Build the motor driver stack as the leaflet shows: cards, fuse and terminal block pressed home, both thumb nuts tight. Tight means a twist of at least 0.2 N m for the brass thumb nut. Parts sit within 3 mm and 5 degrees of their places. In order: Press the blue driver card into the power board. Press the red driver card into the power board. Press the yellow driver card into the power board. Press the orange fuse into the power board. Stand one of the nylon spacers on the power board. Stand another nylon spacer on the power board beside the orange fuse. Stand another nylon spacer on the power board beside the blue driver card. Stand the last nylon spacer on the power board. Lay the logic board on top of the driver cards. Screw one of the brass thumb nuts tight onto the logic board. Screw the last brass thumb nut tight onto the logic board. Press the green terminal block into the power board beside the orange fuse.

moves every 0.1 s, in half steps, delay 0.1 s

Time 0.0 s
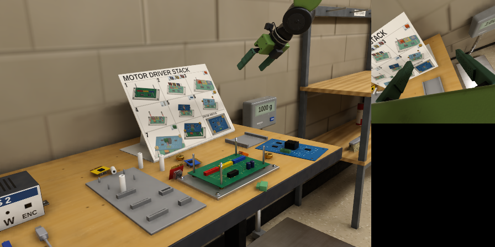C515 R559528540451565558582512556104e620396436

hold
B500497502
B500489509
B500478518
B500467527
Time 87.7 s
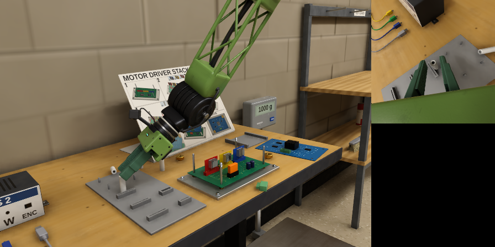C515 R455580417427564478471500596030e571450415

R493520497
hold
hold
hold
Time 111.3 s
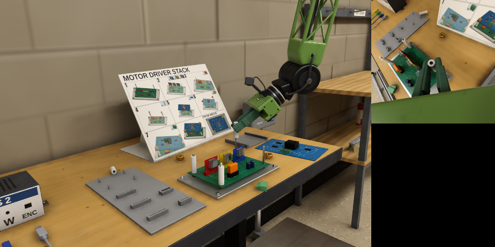C515 R529567464420560493492500600013e607419451

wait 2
R500500500
hold
R500502500
R500508500
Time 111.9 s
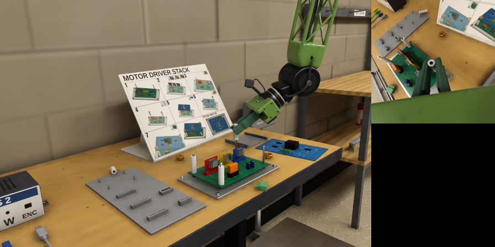C515 R529568464420560493492500600013e607419451

R500518500
R500534500
R500544500
R500546500
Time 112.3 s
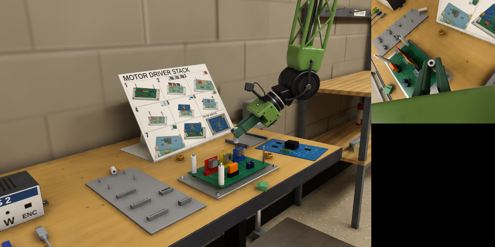C515 R529573464420560494492500600013e603424453

R500538500
R500526500
R500516500
hold
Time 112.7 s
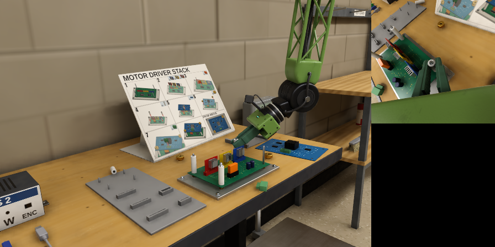C515 R529580464420560493492500600013e600429455

hold
hold
R500500500502500499510
R500500500500500500508
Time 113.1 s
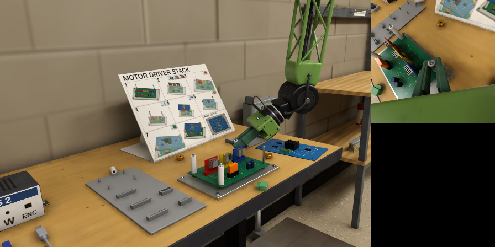C515 R529581464420560494492500600014e600429455

R500500500500500500500
hold
hold
hold
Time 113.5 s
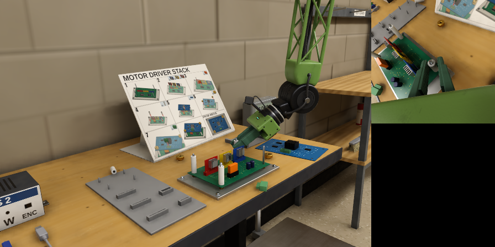C515 R529581464420560494492500600021e600429455

R503496500
R506488501
R510474500
R510462500
R502454499498500497500
